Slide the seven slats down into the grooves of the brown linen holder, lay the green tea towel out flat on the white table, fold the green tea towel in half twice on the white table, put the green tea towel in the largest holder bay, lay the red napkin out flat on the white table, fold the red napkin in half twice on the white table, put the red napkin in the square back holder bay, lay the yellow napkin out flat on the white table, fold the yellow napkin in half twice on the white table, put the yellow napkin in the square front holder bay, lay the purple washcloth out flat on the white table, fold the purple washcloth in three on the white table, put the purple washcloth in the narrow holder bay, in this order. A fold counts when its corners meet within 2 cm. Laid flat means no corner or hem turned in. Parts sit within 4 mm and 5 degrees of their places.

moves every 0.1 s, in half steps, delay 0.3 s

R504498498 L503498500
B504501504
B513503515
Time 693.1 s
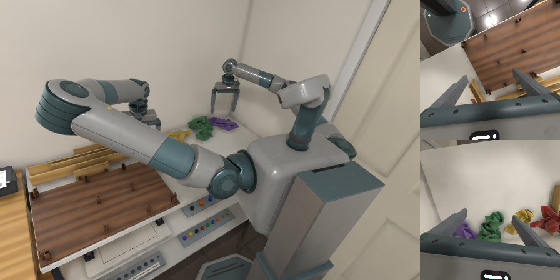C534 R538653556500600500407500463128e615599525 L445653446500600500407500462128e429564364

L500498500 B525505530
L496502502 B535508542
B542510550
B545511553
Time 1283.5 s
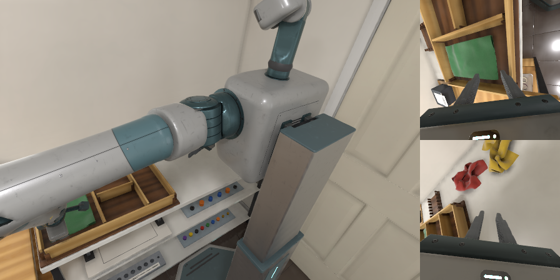C534 R489695499445582517584554510034e600676464 L389696376472589537554546430060e427572298

L513454513498508503491e518488483
L515444517498508503500
L515442517498508503496
L513450515498508503500
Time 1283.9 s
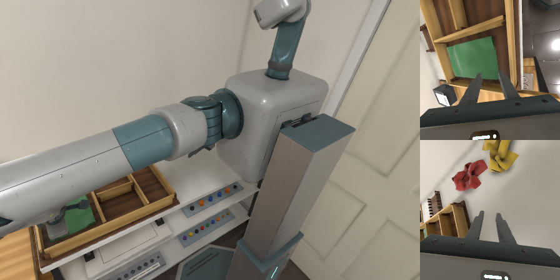C534 R489695499445582517584554510034e600676464 L389693376472589537553546429047e428571297

L510464510498506503500
L506478505
hold
hold
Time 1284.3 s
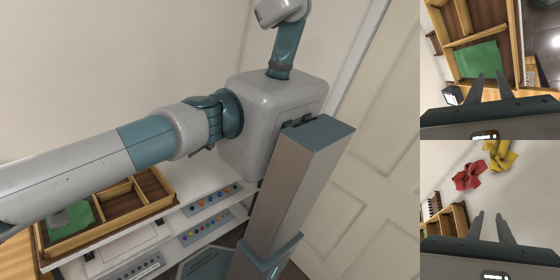C534 R489695499445582517584554510034e600676464 L391685379473589537549546426034e432568294

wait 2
L504498501
L507498508504498498500
L512496514506496495500
L516496522509494492500
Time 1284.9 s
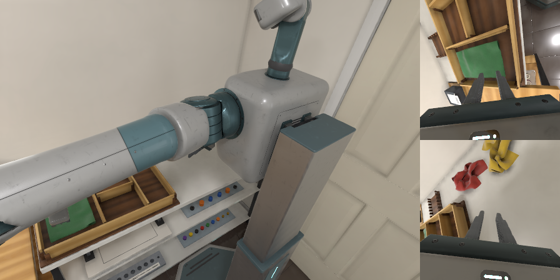C534 R489695499445582517584554510034e600676464 L392682380472589537547546425034e432567293

L521494531513492487500
L526492542515490484500
L530488550519486479500
L536486558521484476500
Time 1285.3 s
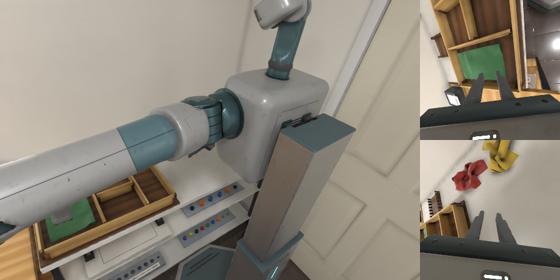C534 R489695499445582517584554510034e600676464 L393682382474588539550547427034e432567294

L539480565525482471500
L541476574527480468500
L544470581528476463500
L546466588530474460500
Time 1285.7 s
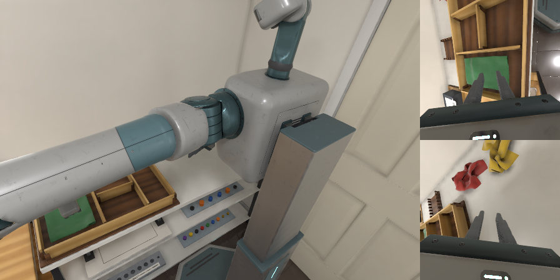C534 R489695499445582517584554510034e600676464 L398680391482586547562547437034e430568296

L545458592531472456500
L544452597532470454500
L542444600533466450500
L542438603534464445500
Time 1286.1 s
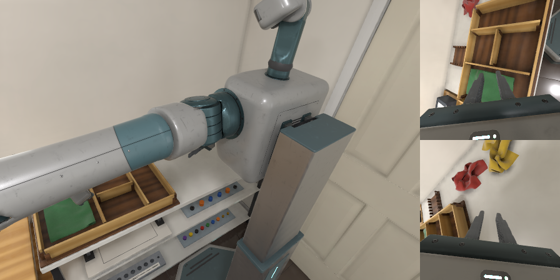C534 R489695499445582517584554510034e600676464 L405676405492580559579541455034e427569299

L537432604534462443500
L531426604535460438500
L524422604534458435500
L516420601533456434500
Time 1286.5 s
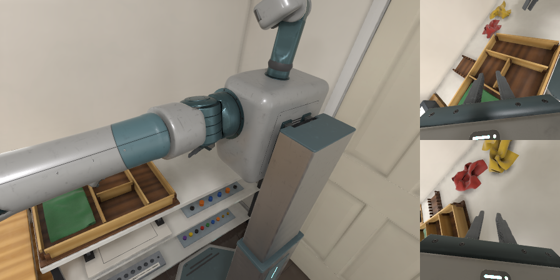C534 R489695499445582517584554510034e600676464 L411667422501568573595521479034e422571303

L509420597532456431500
L501422594531454430500
L493426588527452428500
L486432580524450425500
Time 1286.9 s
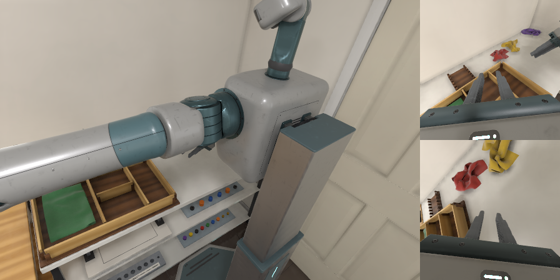C534 R489695499445582517584554510034e600676464 L414656437504554584600491501034e418573309

L479438574523450424500e471506548
L473448568519450422500e470504550
L471458561517448422500
L470472553514448423500
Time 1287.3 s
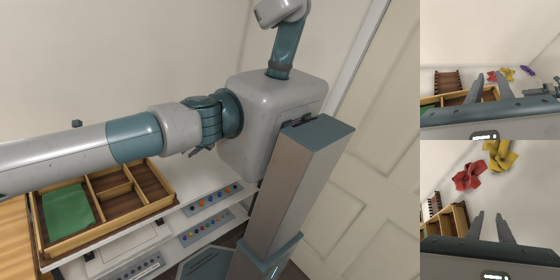C534 R489695499445582517584554510034e600676464 L412642453498537593580445524034e413575316

L469484544510448424500
L470496535507448425500
L475508529504448425500
L480520523500448427500
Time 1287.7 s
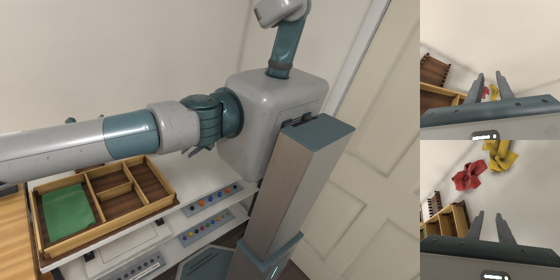C534 R489695499445582517584554510034e601675464 L407636463487531594543416534034e408576324

L488532516496450429500
L496538509494452432500
L504544501490452434500
L512548494486452439500
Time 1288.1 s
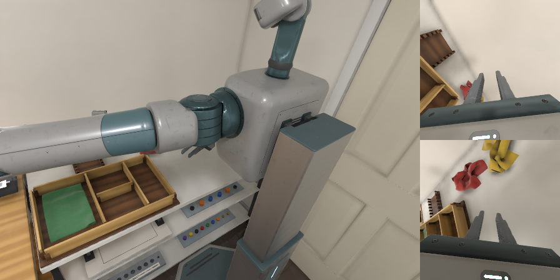C534 R489695499445582517584554510034e600675464 L401638469472538588486408536034e405577332

L523552487484454442500e483494552
L529552482481456445500
L537552478479458449500
L542548472478460453500
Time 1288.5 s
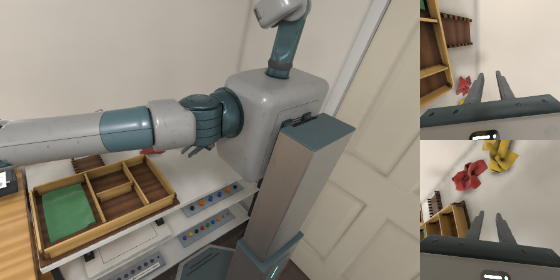C534 R489695499445582517584554510034e600675464 L401645469467554577444423530034e402577340

L547546468477462457500
L550542465476466459500
L551538463475468463500
L552532462475472466500
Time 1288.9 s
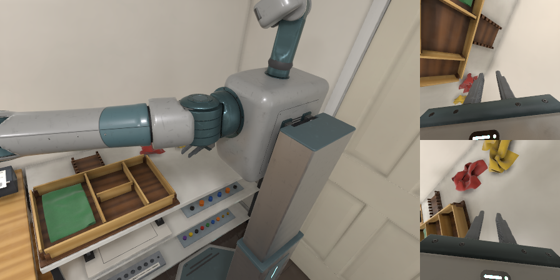C534 R489695499445582517584554510034e601675464 L407654465469572562418447520034e399577348

L552526462476474472500
L551522463477476475500
L548518464477478477500
L544514466479482481500
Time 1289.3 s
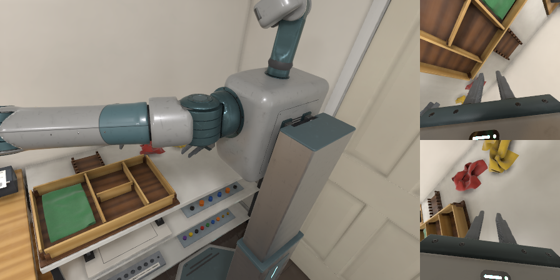C534 R489695499445582517584554510034e601675464 L415661459476585546406468509034e398577354

L539510469482484484500e497492528
L535506474484486485500
L528504476486488489500
L525502481489492492500
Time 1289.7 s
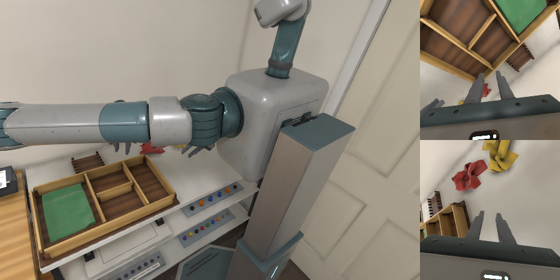C534 R489695499445582517584554510034e601675464 L423664453482593533402481500034e397577358

L518502486492494494500
L513500490
hold
L505498496498500499500
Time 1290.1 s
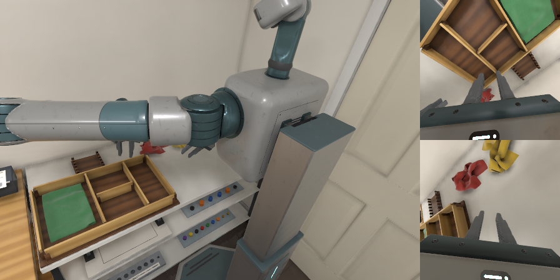C534 R489695499445582517584554510034e600675464 L427666450487596525401488495034e397576361

hold
hold
hold
hold
